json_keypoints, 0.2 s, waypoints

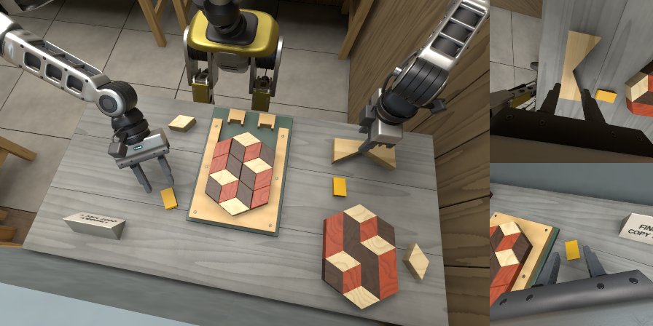R 496 -68 64, 58 33 -74, 50 -87 0, 44. L 310 400 85, 0 -1 -100, 100 -1 0, 40. Base. Camera 621 176 641, -34 -8 -94, -17 98 -2
{"right": {"points": [426.6, -107.7, 152.9, 480.1, -39.7, 63.8, 512.4, -95.4, 63.9]}, "left": {"points": [310.5, 400.4, 205.5, 340.3, 399.5, 85.5, 280.5, 400.0, 85.5]}, "base": [0.0, 0.0, 0.000]}

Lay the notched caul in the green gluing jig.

{"right": {"points": [426.6, -107.7, 152.8, 480.2, -39.7, 63.7, 512.4, -95.5, 63.8]}, "left": {"points": [301.3, 420.6, 193.5, 330.8, 422.5, 73.4, 271.0, 420.4, 73.6]}}
